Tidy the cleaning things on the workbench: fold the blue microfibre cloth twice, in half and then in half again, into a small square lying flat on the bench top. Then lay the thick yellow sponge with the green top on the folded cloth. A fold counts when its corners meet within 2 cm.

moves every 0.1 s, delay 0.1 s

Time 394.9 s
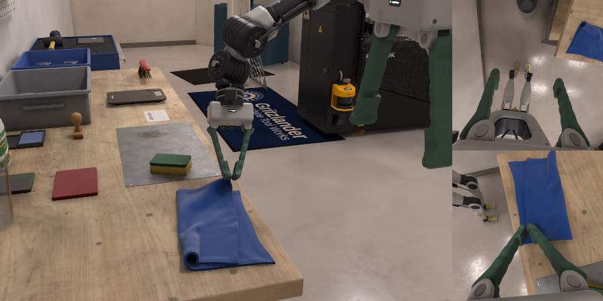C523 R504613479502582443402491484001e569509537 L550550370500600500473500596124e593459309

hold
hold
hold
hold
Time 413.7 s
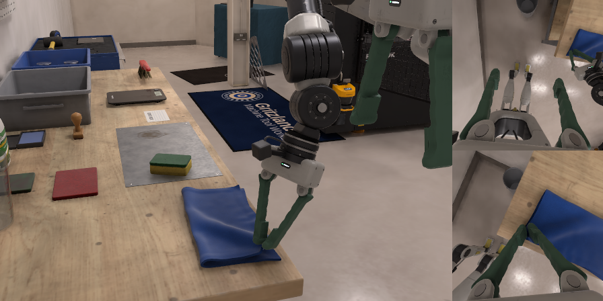C523 R518620423468592476425490566004e536501499 L550550370500600500473500596124e593459309

hold
hold
hold
R500499500500500500505e500502500
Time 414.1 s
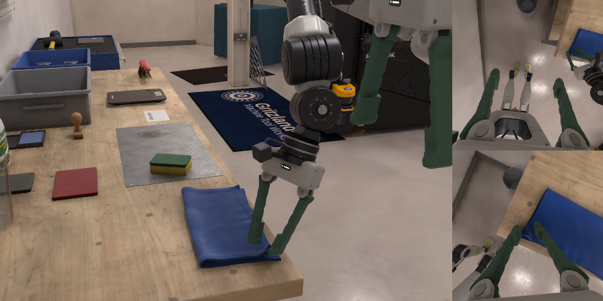C523 R518620423468592476425490566030e536501499 L550550370500600500473500596124e593459309

R502494498501501502500e498500496
R506489495503501503507e494499488
R507484494503501503500e495496487
R505482495503501502509e497493488
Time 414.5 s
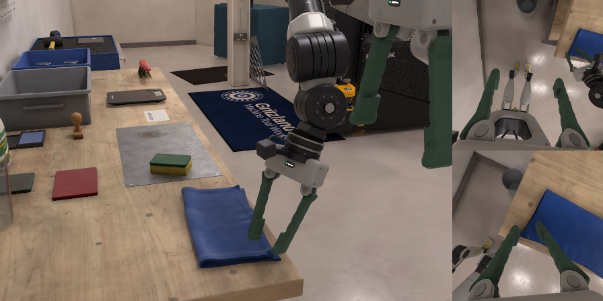C523 R519617422465591478426487566042e535501497 L550550370500600500473500596124e593459309

R498482499502504499500e501491496
R492484502501508494500
R490492502501514489500e500497496
R489500499503519486503e491509488
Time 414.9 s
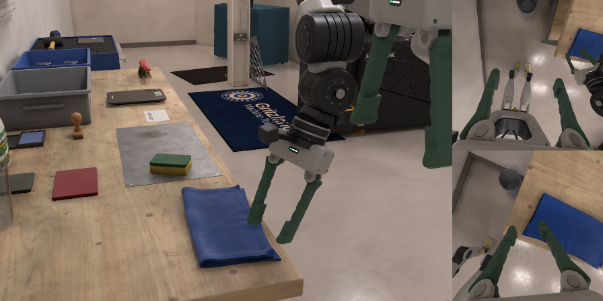C523 R519610421466593483430487570051e536497495 L550550370500600500473500596124e593459309

R489504497505522485500e485516480
R489504497506524486500e485512473
R490504498507523488500
R491504498507521489500e488508471
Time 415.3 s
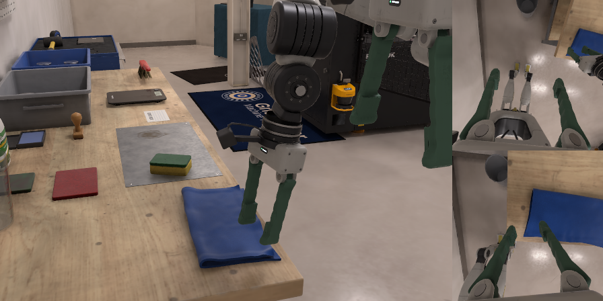C523 R514610421484599497454495589054e531502488 L550550370500600500473500596124e593459310

R493502498506517492500e488522481
R496502499505511495500e489531489
R498502501503506498500e493521497
hold
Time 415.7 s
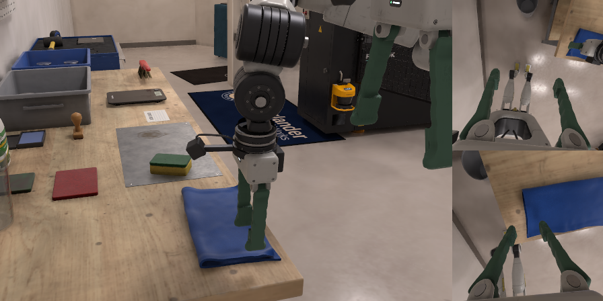C523 R512612420498600509477491597054e526510479 L550550370500600500473500596124e593459309

hold
hold
R500508500
R499516501
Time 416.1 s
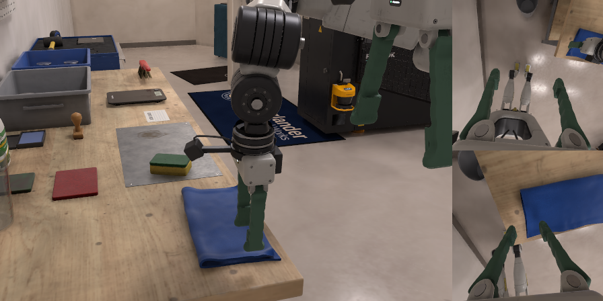C523 R511612420498600510479490597054e525512479 L550550370500600500473500596124e593459309

R499521502
R499522503e498515501
R500521502e498515501
R500518502500499500483e499512501
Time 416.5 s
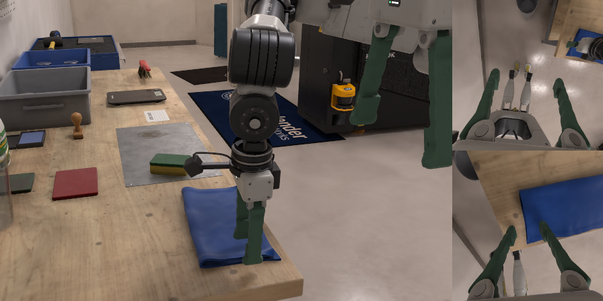C523 R511620421498599510479490597054e524517478 L550550370500600500473500596124e593459309

R500510503e500503501
R499504505500500500466e501498503
R499503509e501495504
R498503510500500500469e504494507
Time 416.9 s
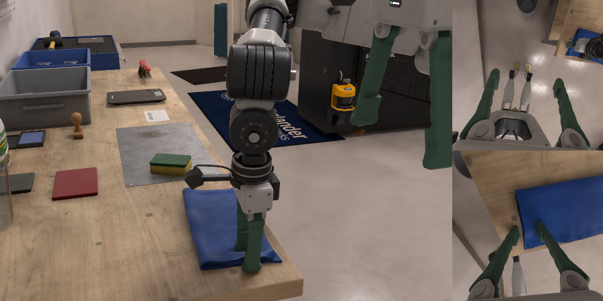C523 R511624422498599510478490597031e524519479 L550551370500600500473500596124e593459309

R498503511e503494507
R498504511e503494507
R498504510e502494505
R499502509499500500500e503493507
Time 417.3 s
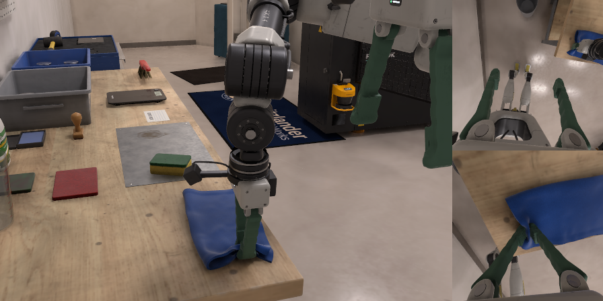C523 R510625426498599510478490597005e525515481 L550550370500600500473500596124e593459309

R499496508496500499500e506494515 Le500499500
R499488506493500498500e510494525
R500477508489501497500e517494539
R497467508485500497500e524492549
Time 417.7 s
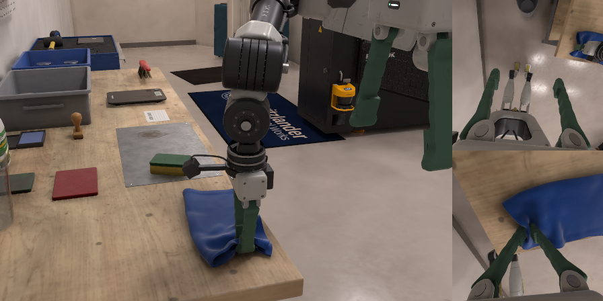C523 R510623429499600505478495597005e528513488 L550551370501600500473500596124e593459309

R498471513484500497500e528500553
R498476516484500497500e529506548
R497481515486500496500
R497485511489500497500
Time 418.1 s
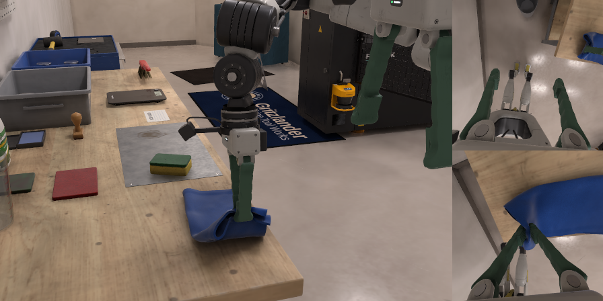C523 R509610434503598482479518596004e539512510 L550550370500600500473500596124e593459309

R499492506
hold
R500500499500500500500
hold
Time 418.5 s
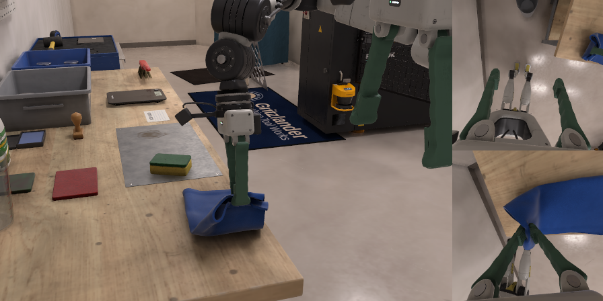C523 R508606438506596472479528594004e544513517 L550550370500600500473500596124e593459309

hold
R498497507496500499500
R497493515492500498500
R496490524488500497500
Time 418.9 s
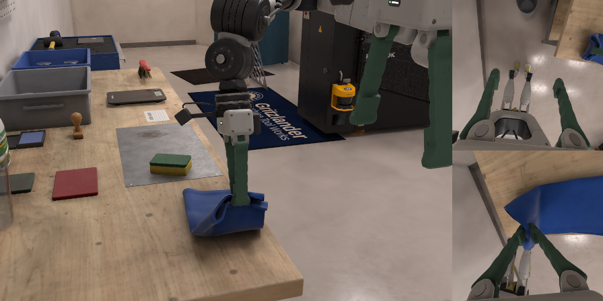C523 R508606439506595470479530593004e546513519 L550550370500600500473500596124e593459310

R495488530486500497500
R493491535487500497500
R493496537491500498500
R493503536495500499500
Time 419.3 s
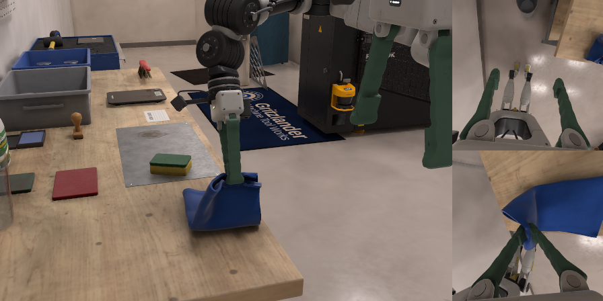C523 R505601451510588453481548586004e556518530 L550550370500600500473500596124e593459309

R493510533
R495518526502500500500
R497523518504500500500e498508501
R498522511503500501500e498508501
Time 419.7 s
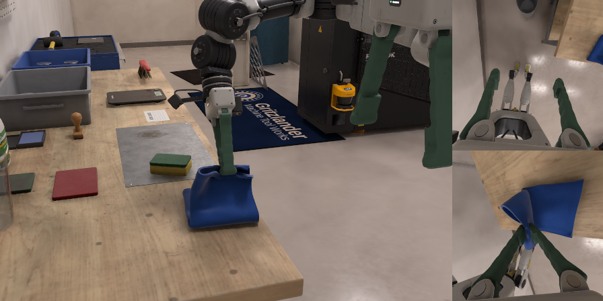C523 R502605465511586450481552584003e560520533 L550550370500600500473500596124e593459309

R499517508503500501500
R498509504
hold
hold
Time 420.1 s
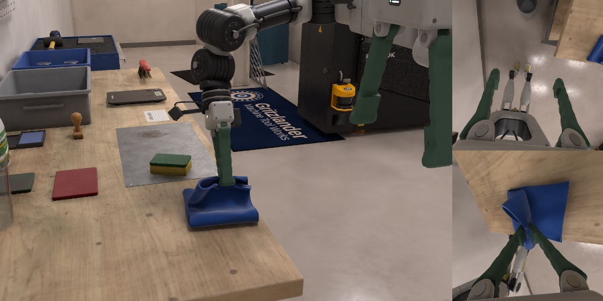C523 R502613469511588453481548586004e559522533 L550550370500600500473500596124e593458309

hold
R500500503495500499500
R499501506490500498500
R499503509486501497500
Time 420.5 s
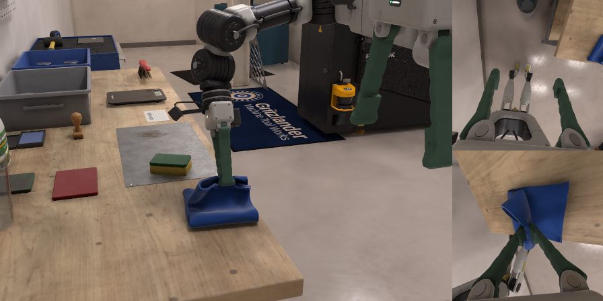C523 R501612469511586451481550584003e559523533 L550550370500600500473500596124e593458309

R499504510484501497500
R499507509484500497500
R499511507486500497500
R500513505488500498500
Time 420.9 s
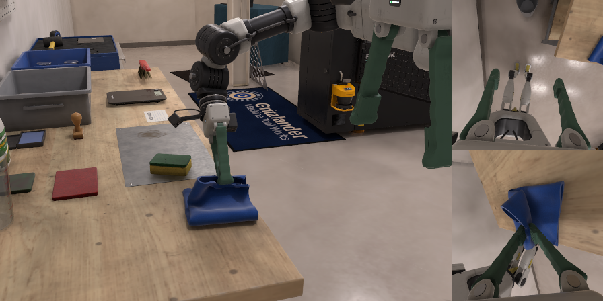C523 R501614473515573433484568571003e560526534 L550550370500600500473500596124e593458309

R500511504490500499500
R500506503494501499500
hold
hold
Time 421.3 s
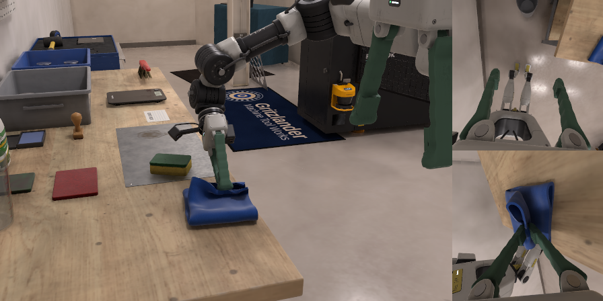C523 R501619475517562423487578561003e557531532 L550550370500600500473500596124e593458309

hold
hold
hold
R500500500500500500515
hold
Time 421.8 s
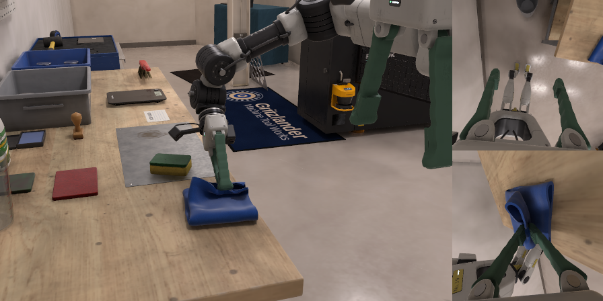C523 R501619475516562423487578561003e558531532 L550550370500600500473500596124e593458309

hold
hold
hold
hold
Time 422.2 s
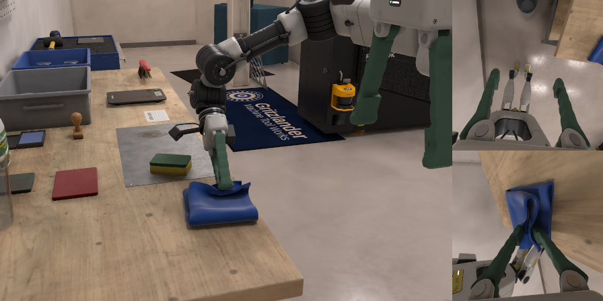C523 R501619475516562423487578561018e558531532 L550550370500600500473500596124e593458309

R499498503500500500503
R498494508
R497491513500500500503
R497490516
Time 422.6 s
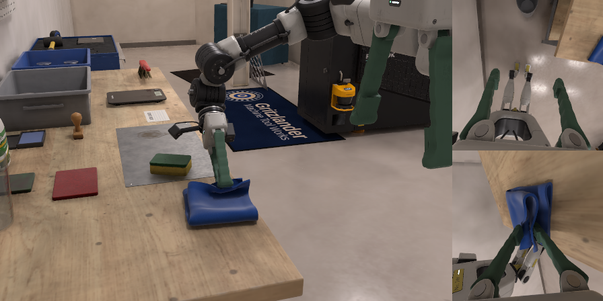C523 R500617477516562423487578561021e557530532 L550550370500600500473500596124e593458309

R496488517503499500507
R496485516507499501500
R496481515511500502508
R497479515514500503500
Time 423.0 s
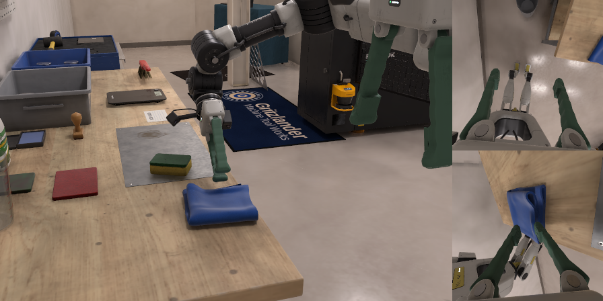C523 R499612484516566426486575564031e556525531 L550550370500600500473500596124e593458309

R497480514515499503507
R497483511514499502500
R497489507510500501500
R499495503
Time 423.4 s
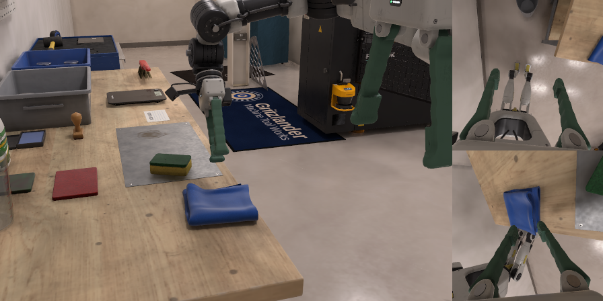C523 R497604490512580442483560578045e559518533 L550550370500600500473500596124e593458309

R500499501
hold
hold
R499501498501496503500
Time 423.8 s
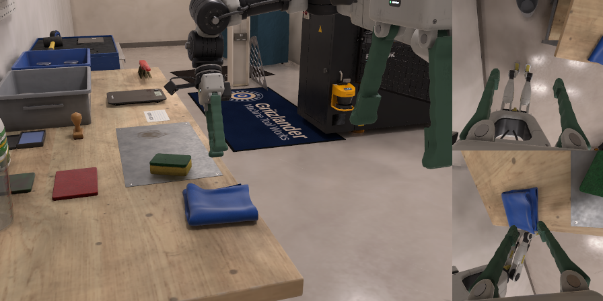C523 R497602491512582445483557581045e559516532 L550550370500600500473500596124e593458309

R497502497503491506500
R495502495504485510500
R494503493505481513500
R493504492507477514500
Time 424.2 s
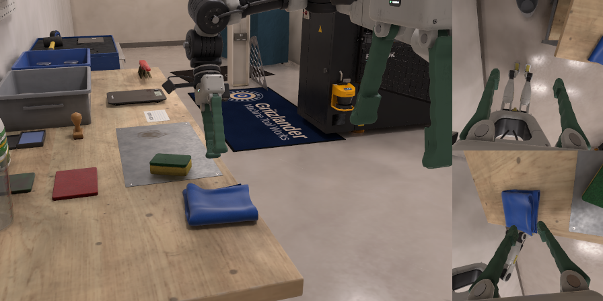C523 R496603490511585449467552579045e559515531 L550550370500600500473500596124e593458309

R492503492508475515500
R492504492508474514500
R492504492508473513497
R492503491508472512500
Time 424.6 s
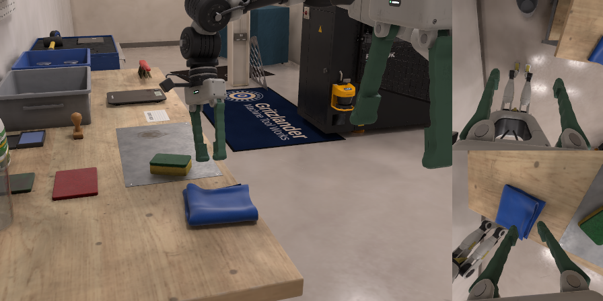C523 R493605486509592463431533564045e556511528 L550550370500600500473500596124e593458309

R492504492508472511500
R492504492508472510500
R492503492509472509500
R491504489509471508500
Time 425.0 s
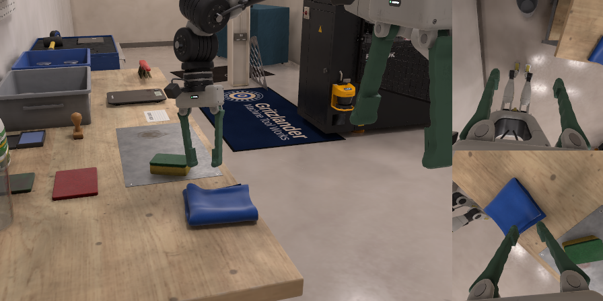C523 R489606483506597477406513531042e551505522 L550550370500600500473500596124e593458309

R489507487509472506500
R488509486508476505500
R489511488506482504500
R493515493503490502500
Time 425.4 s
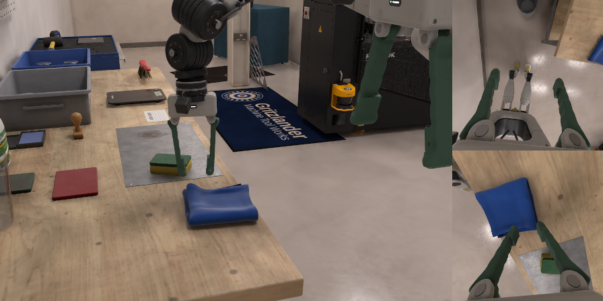C523 R484609477502600492400501491042e544500512 L550550370500600500473500596124e593458310

R497519498501496501500
R500519500
R501516500500500500486
R501509500
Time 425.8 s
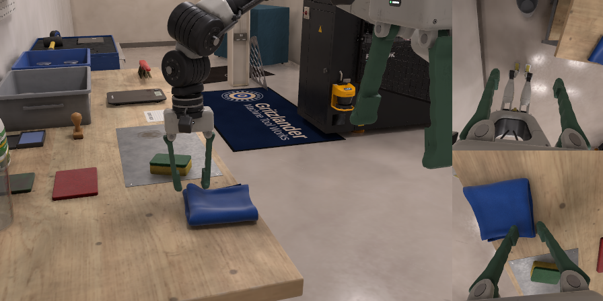C523 R483617475501600495402500481042e540502508 L550550370500600500473500596124e593458309

R501503500500500500472
R502500500
R503500501500501500460
R503500501500501500460
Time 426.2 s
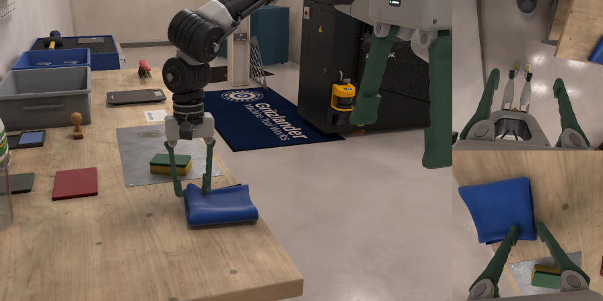C523 R483619475501600495402500481042e540504508 L550550370500600500473500596124e593458309

R503500500500500500460
R502500500
R502498501
R500492501
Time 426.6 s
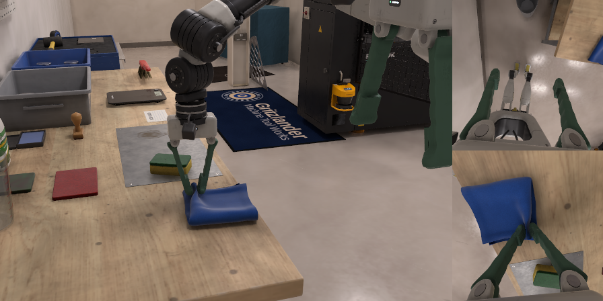C523 R484619475501600495402500481005e541504508 L550550370500600500473500596124e593458309

R498487501
R497487503
R497490506
hold
